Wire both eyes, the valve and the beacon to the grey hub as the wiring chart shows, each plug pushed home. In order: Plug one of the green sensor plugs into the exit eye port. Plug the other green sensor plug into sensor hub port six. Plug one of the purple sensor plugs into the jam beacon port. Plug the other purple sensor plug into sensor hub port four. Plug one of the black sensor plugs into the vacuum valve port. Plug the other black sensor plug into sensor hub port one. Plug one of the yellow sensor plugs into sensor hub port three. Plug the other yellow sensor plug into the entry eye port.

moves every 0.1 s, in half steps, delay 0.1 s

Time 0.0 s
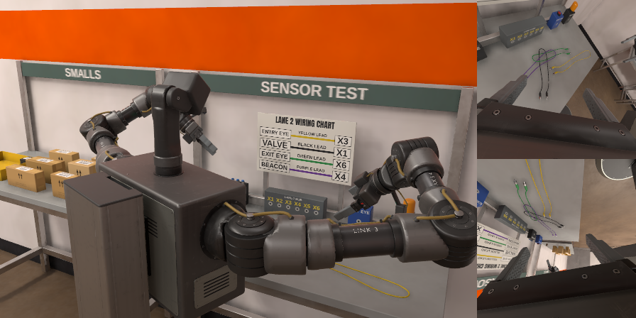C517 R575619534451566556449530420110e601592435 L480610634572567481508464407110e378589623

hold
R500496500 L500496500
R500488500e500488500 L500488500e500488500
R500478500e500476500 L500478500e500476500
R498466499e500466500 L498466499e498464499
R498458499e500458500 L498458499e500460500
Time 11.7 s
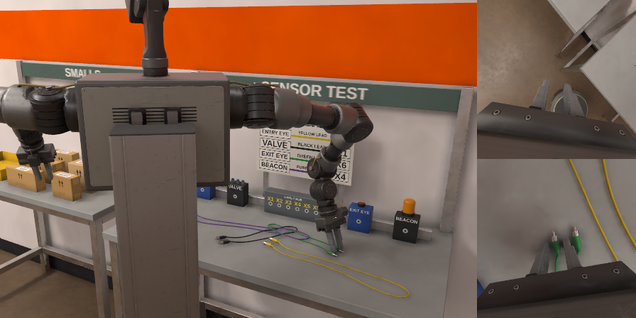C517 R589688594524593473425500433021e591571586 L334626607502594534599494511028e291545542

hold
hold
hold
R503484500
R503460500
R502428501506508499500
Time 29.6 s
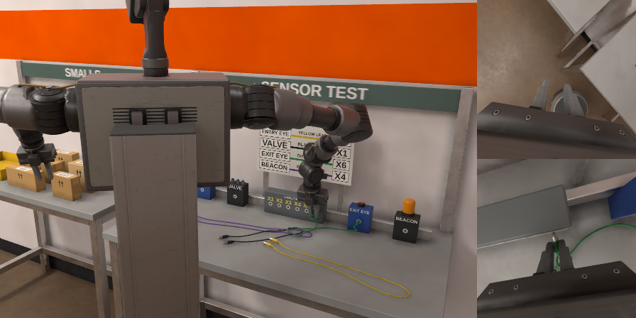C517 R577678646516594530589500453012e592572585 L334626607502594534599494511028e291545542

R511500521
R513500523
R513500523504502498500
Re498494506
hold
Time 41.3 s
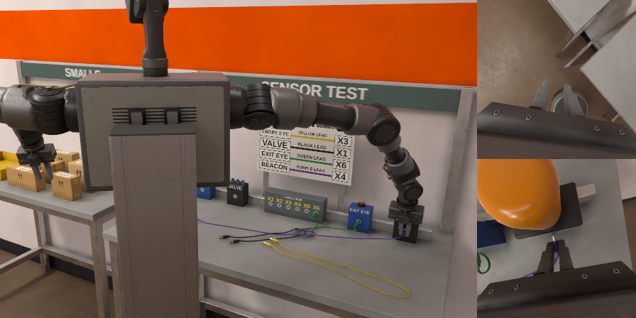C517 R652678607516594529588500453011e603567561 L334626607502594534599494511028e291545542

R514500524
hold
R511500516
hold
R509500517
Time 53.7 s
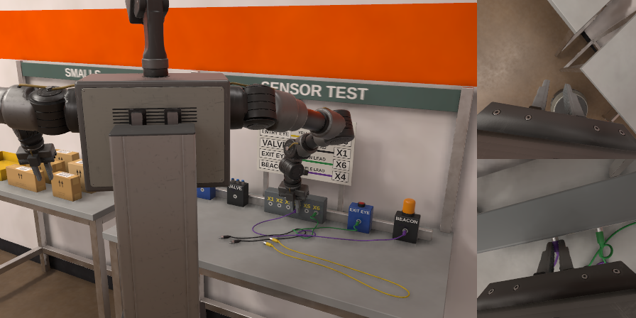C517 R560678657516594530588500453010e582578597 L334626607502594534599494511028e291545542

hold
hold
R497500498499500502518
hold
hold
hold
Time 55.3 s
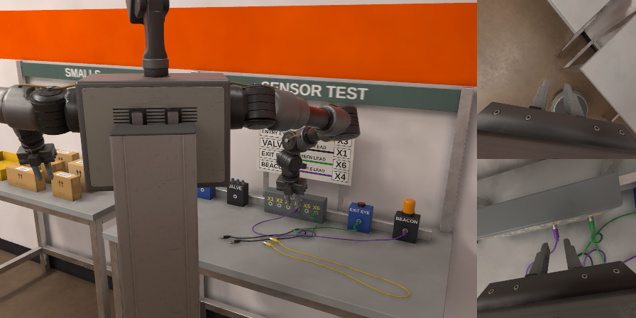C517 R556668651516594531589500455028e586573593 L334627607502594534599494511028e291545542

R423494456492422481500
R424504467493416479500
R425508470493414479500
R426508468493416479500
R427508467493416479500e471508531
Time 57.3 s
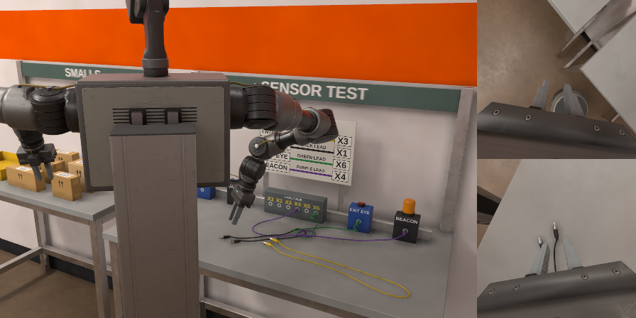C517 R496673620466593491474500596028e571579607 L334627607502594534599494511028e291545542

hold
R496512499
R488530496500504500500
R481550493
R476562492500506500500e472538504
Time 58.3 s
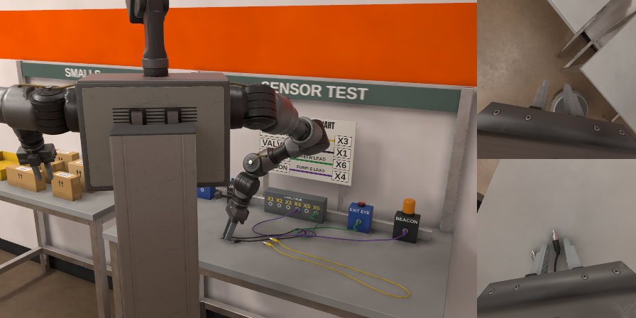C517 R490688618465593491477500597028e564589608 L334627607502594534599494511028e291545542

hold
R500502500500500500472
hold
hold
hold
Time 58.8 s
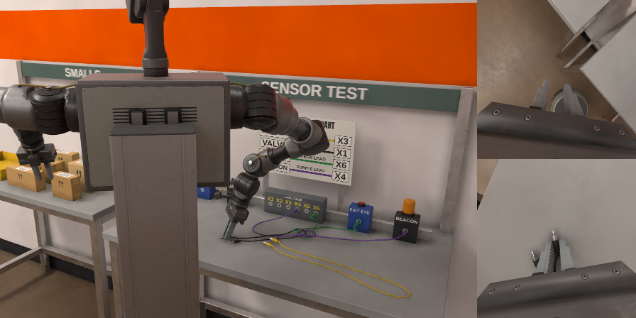C517 R490688618465593492477500597011e564589608 L334626607502594534599494511028e291545542

hold
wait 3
R500482500
R500458500
R501424508502508497500
R502408514503518492500
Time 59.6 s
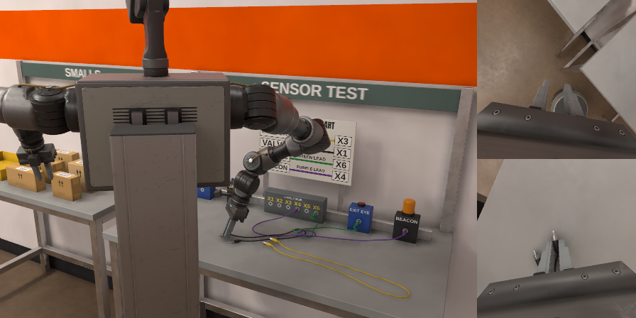C517 R490685618465593492477500597011e565587608 L334627607502594534599494511028e291545542

R506422532512540484500e504454518
R509452550520562477500e479470527
R511472564524578478500
R510480569524584486500
R509486567520586497500
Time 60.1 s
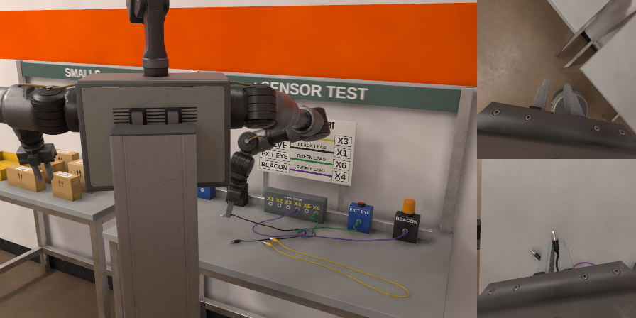C517 R492668627479597515516488598011e564578612 L334626607502594534599494511028e291545542

R509488570515588507500
R509494567508590516500e476504512
R507496566503590522500e483504509
R507498566499590524500e485508506
R507500566496588525500e479508507
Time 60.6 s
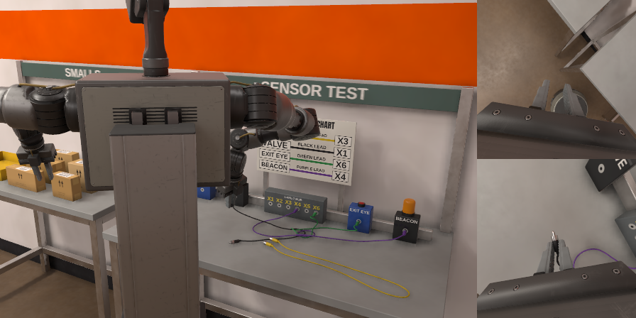C517 R494666644494594535580484557011e557580616 L334626607502594534599494511028e291545542

R507500563497588520500e466506514
R509500563496588515500e454506520
R509502560498584509500e442508523
R512506560500578503500e433506524
R512518563503562500500
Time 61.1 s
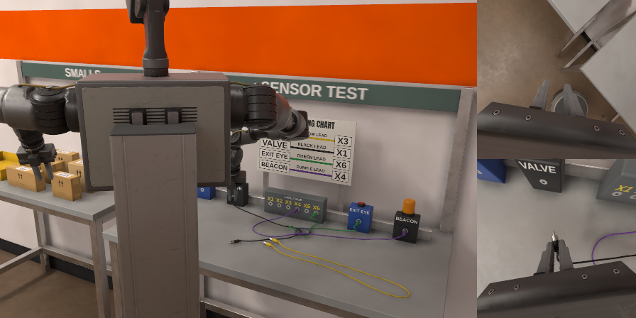C517 R496666661505594533599500485011e548582620 L334626607502594534599494511028e291545542

R510528566503542500500
R508534555500522500500
R505528542
R504516524
R503506510503498500500
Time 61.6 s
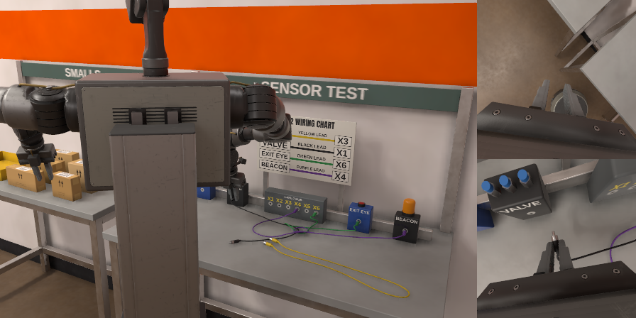C517 R499673675516594529588500453011e535584623 L334627607502594534599494511028e291545542

hold
hold
hold
R490508513
R482514527
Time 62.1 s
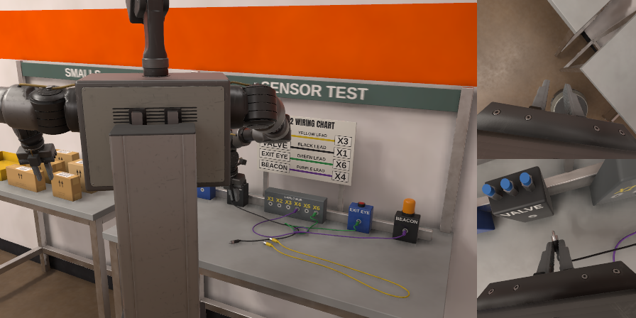C517 R499674676516594530588500453011e535585623 L334627607502594534599494511028e291545542

R472520539
R474520543
R482516539
R496508535
R508502526
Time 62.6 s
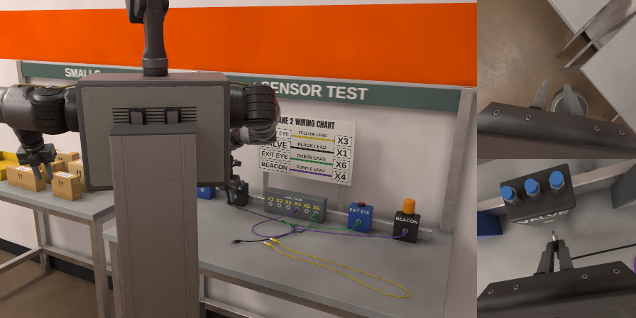C517 R494678686516594530588500453011e522586625 L334627607502594534599494511028e291545542

R510500520
R509500517
R508500516
R508500516
R509500517
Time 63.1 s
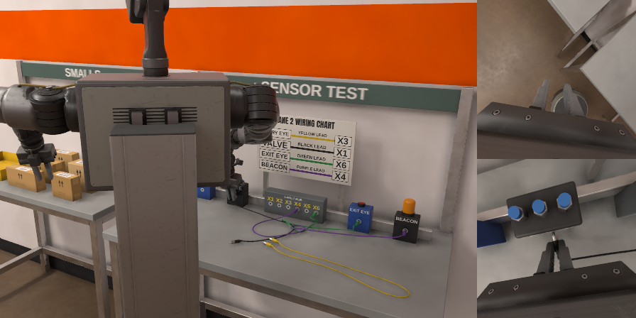C517 R496678690516594530589500454011e518586625 L334626607502594534599494511028e291545542

R511500521
R513500525
hold
hold
hold
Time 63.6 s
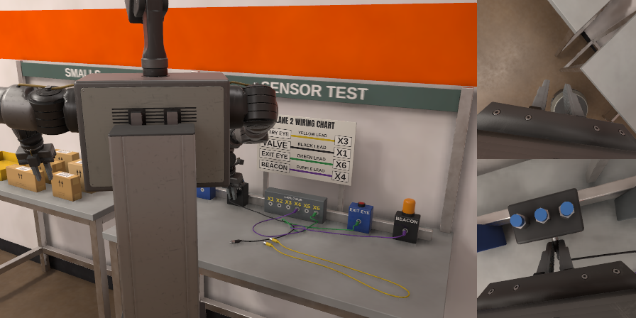C517 R496678691515595529589500454011e515586625 L334626607502594535599494511028e291545542

hold
R506500512
R504500508
R500500503 L502500504
R498500499
R497500498
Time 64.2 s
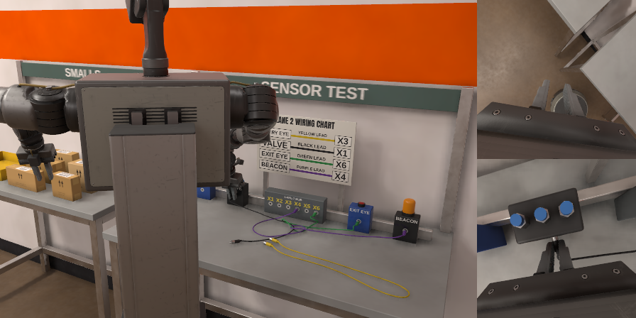C517 R496678691516594530588500453011e516586625 L334626607502594534599494511028e291545542

hold
hold
R497500498500500500517
hold
hold
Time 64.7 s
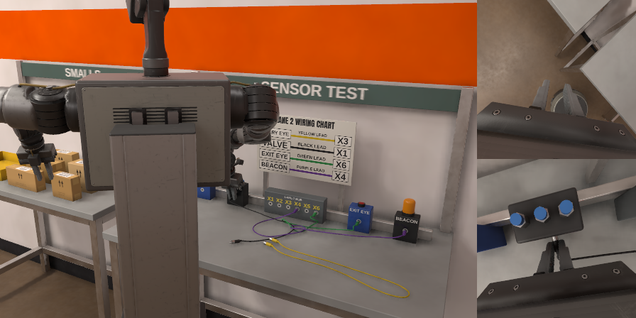C517 R496678691516594530588500453015e517586625 L334626607502594534599494511028e291545542

hold
hold
hold
hold
R498480493
R492456484498496499500e531468509
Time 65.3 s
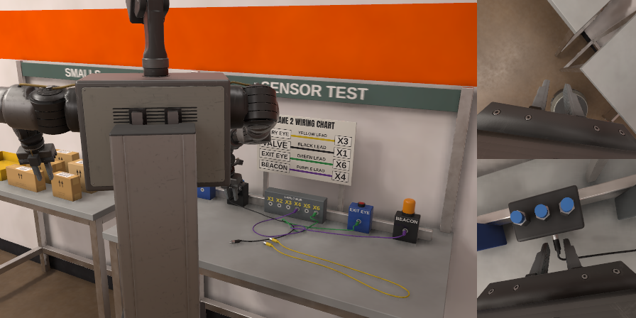C517 R496678691516594530588500453028e517586625 L334626607502594534599494511028e291545542

R487428465496474495500
R486422446493448489500
R496444426496426489500
R507476412497414490500
R519502401500408490500
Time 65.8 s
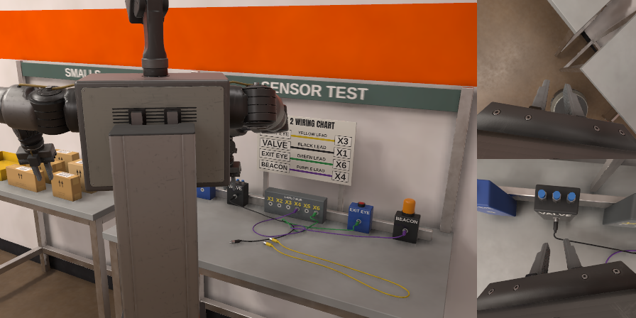C517 R493663679510594534599493490028e532577626 L334627607502594534599494511028e291545542

R520508399501408488500e603488466
R522512396502408481500e583486468
R522512396500406474500
R522512396498408470500
R524512394495408471500
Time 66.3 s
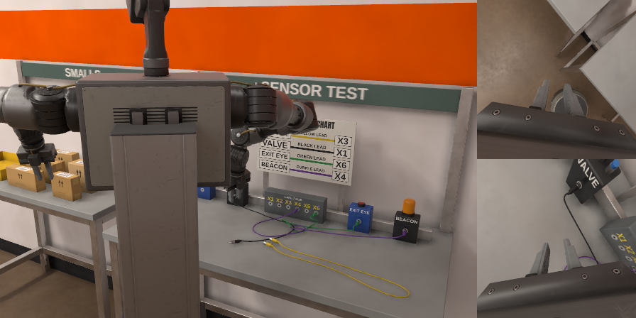C517 R499665654496593536574478564028e556574618 L334626607502594534599494511028e291545542

R524512394489408479500
R522512396481410488500e550486471
R520512399474414500500e558484464
R515510403469416511500e559488460
R513510409466422521500e552494459
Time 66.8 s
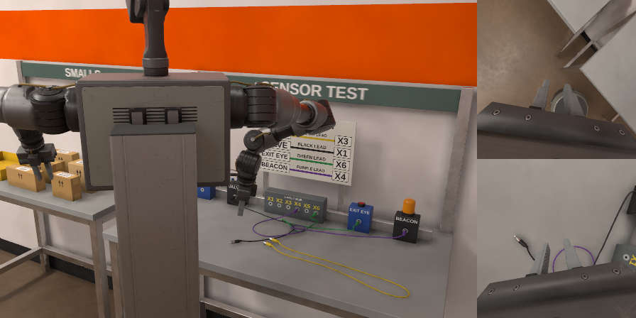C517 R504668627485597516503484599028e568572611 L334626607502594534599494511028e291545542

R510512419469432527500
R504520440477450523500
R497524462488470516500
R495518484494486508500
hold
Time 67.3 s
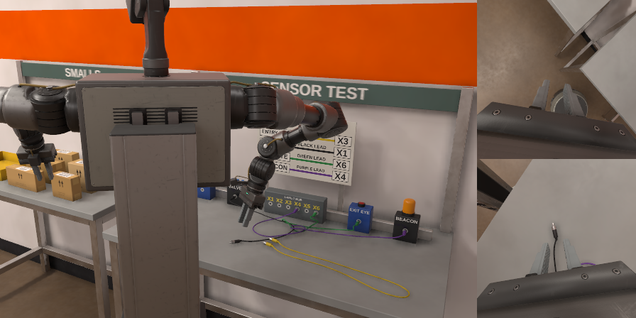C517 R505672612468594487460499592028e576573604 L334626607502594534599494511028e291545542

hold
R501500498
hold
hold
R494520498500502500500
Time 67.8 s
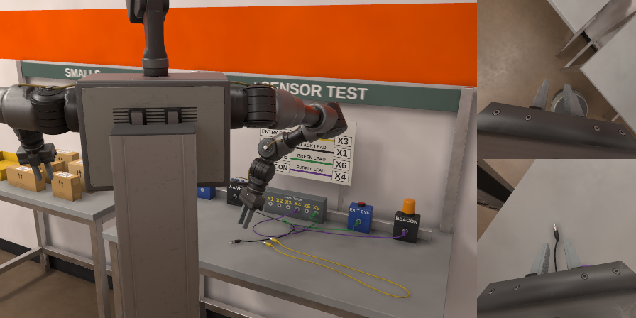C517 R505673611467593486459500591028e576574604 L334626607502594534599494511028e291545542

R488542493500504500500
R483560489500504500500
R480562490500504500500
R483552492
R488536496500502500500
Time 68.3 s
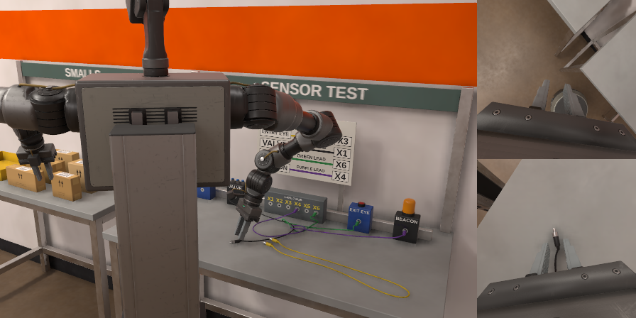C517 R501685609467593486462500592028e572581605 L334626607502594534599494511028e291545542

R494518498
hold
hold
R500500500500500500473
hold
hold
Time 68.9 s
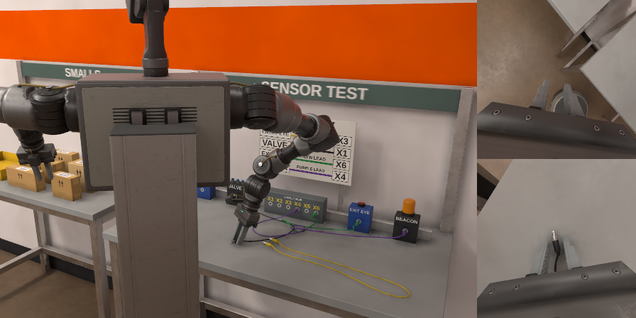C517 R500688609467593487462500593028e570585605 L334626607502594534599494511028e291545542

hold
hold
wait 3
R500482500
R500458500e511470506
R501428506502504497500e517452508
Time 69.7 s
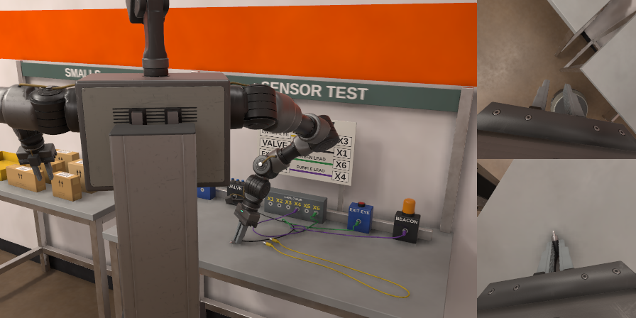C517 R500687609467593486462500593011e571584605 L334626607502594534599494511028e291545542

R500414513506514492500e517446508
R497428533519534482500
R497456553528556474500
R494478566535568474500
R492486575535576481500
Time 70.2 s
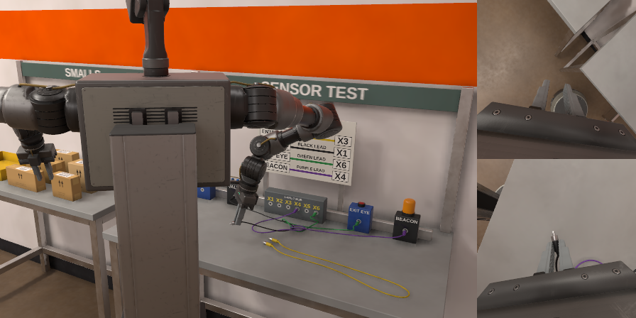C517 R500671615476597504483492598011e572574608 L334626607502594534599494511028e291545542

R491488577528580494500e438504541
R489488580519584505500e446500537
R487488579511586516500e458500525
R486488577503586522500e467496520
R487486576500586523500e464494520
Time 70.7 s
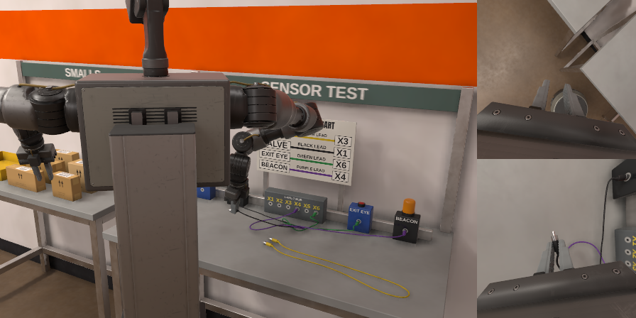C517 R498667634495594533550474583011e559575617 L334627607502594534599494511028e291545542

R488488574498586519500
R488488571499582514500
R489490563499574507500
R493492545500556503500
R495494529502538501500
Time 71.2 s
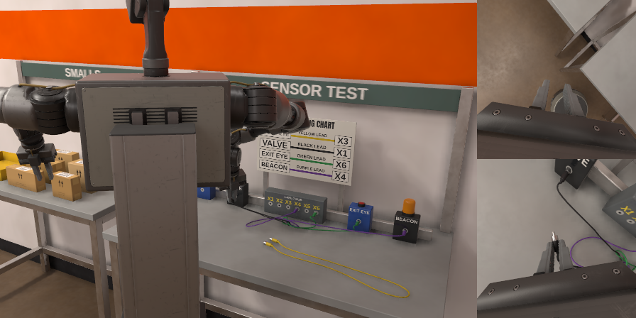C517 R495664653505594533595485528011e547575622 L334626607502594534599494511028e291545542

R499496514502520501500
hold
hold
hold
hold
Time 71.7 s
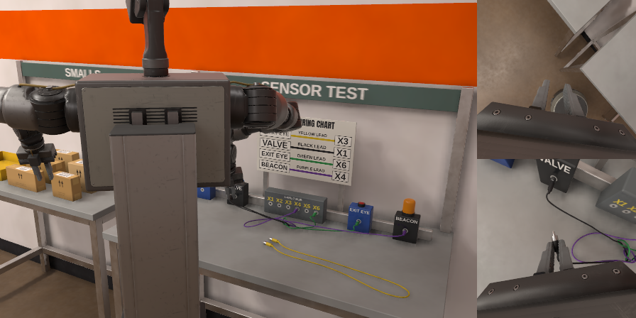C517 R495664657510594532598486510011e543575624 L334626607502594534599494511028e291545542

B500500495
B500500481
R503500500 B500500462
L505498504 B500500448
R507502501 B500500445
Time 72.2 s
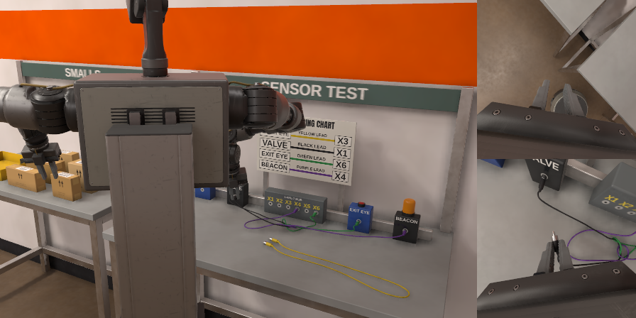C517 R502663654512594532599485505011e548575619 L338627613504594534600493505028e293545550

L506498502 B500500452
B500500468
hold
R493496499 L491502495
hold
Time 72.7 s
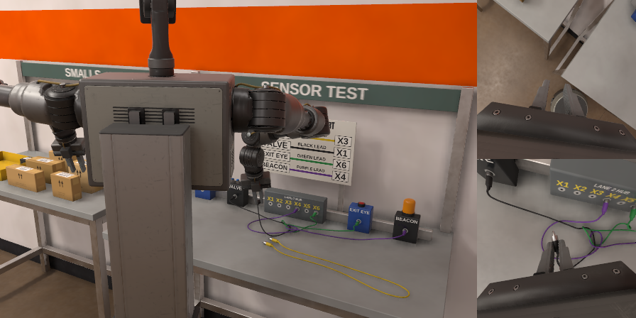C517 R522664646516594530599486492011e563575604 L355626628508594533599494491028e300545573

hold
hold
hold
hold
hold
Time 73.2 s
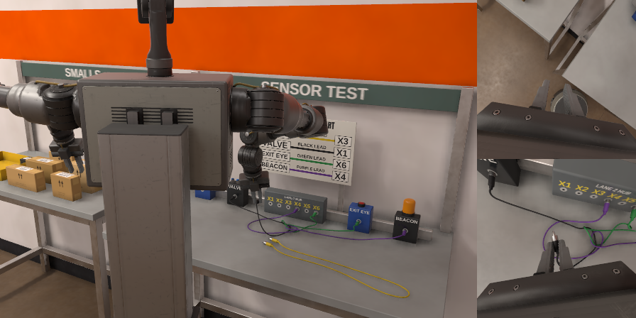C517 R521664646516594530599486492011e562575605 L354626628509594533599494492028e299545572

hold
hold
R505500509502510504500
R511500521504522508500
R519502537506538512500
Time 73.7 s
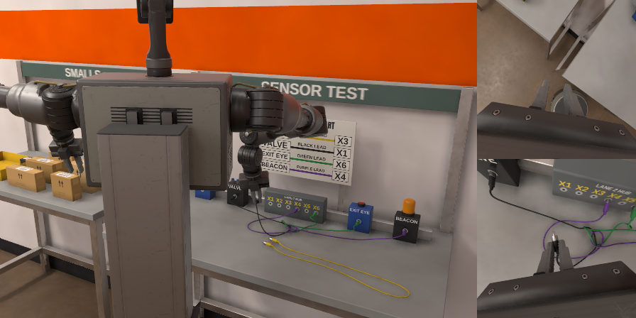C517 R521663646516594530599486490011e562575605 L354627628509594533599494492028e299545572

R525506550509546515500
R527520556509544515500
R528534555507534511500
R525548550505520506500
R519552540503508502500
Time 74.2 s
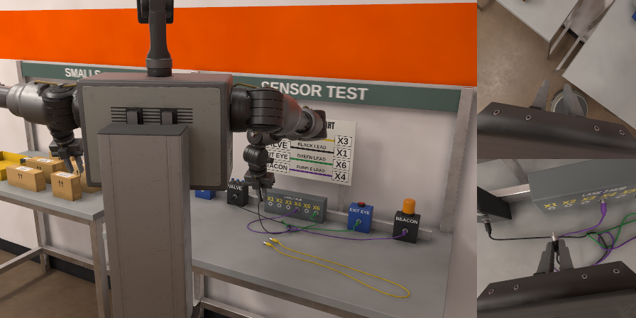C517 R527667658516594530590498456011e561578604 L354627628509594533599494492028e299545572

R515546529e479518504
R511532521
R504516511
hold
R500500500
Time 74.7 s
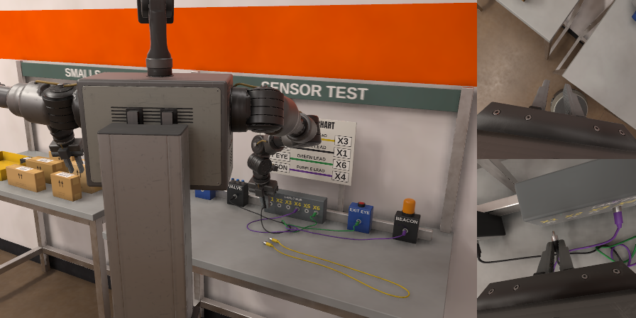C517 R531677666516594530588500453011e557583604 L354627628509594533599494492028e299545572

hold
hold
R504504508
R509508517
R511508519
R508504516
